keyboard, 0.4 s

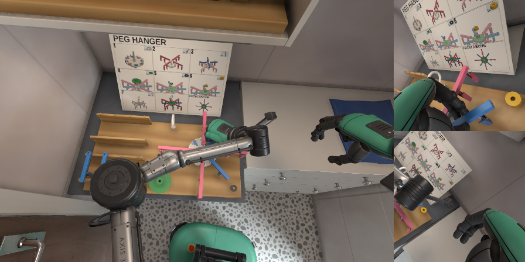R 315 399 140, 1 100 -1, -33 2 94, 40, tips 15 19 124, 23 74 125, 7 74 125, -10 41 66, -22 39 60. L 107 632 248, -3 100 -1, 71 1 -70, 7, tips 15 -35 124, 23 -56 126, 7 -57 125, -10 -43 56, -22 -42 51. Base. Camera 747, 5 92 40, 100 -6 0

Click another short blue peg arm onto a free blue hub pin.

R> x1 L> a1 f3 s1 i2 q1 l2 x7 thumb 2 -12 -8 index -1 6 -3 middle -1 7 -2
